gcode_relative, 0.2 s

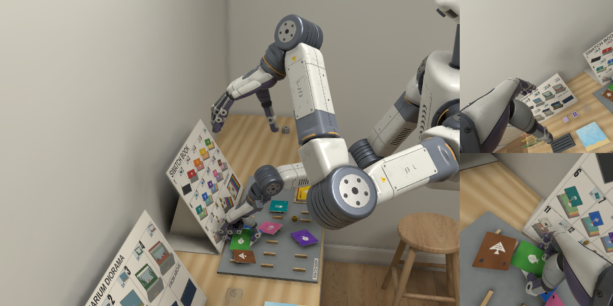R 598 -110 17, -12 0 -99, 99 -1 -12, 37, tips 15 11 113, 15 83 114, 6 43 74, -10 40 66, -22 39 59. L 519 247 549, 0 0 -100, -100 0 0, 96, tips 15 12 123, 21 -106 124, 4 -106 125, -13 -107 122, -28 -104 102. Base. Camera 329 1364 1015, 18 -89 -42, -98 -19 -2

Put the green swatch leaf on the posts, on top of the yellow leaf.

T1 G91 G1 X0.0 Y0.0 Z0.0 A0.0 B0.0 C0.0 S36.0
T1 M100 (thumb) 0.0 2.6 -2.5
T1 M100 (index) 0.0 -2.5 -3.0
